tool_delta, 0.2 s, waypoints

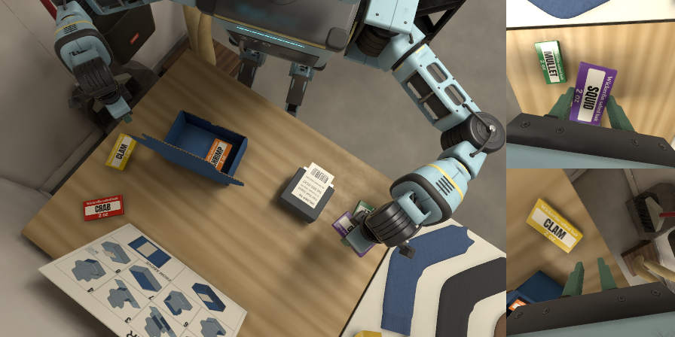R -339 884 419, 0 100 1, -59 0 81, 26. L 303 845 74, 0 100 0, -77 0 -63, 57. Base. Camera 1766, 4 96 28, 100 -4 0

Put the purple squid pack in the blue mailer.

R500500499 L459498486500500518495
